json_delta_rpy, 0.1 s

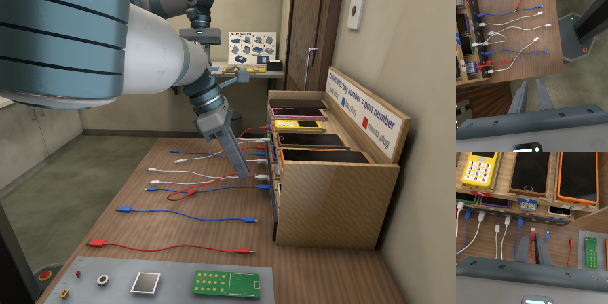R 657 -188 94, 41 -11 -91, -26 -97 0, 15. L 605 228 209, -5 -20 -98, -96 26 0, 24. Camera 524 -717 416, 16 88 -45, 98 -18 0

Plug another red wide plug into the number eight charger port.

{"right": {"position": {"x": 5.9, "y": -0.7, "z": -11.1}, "grip": 0.00}}
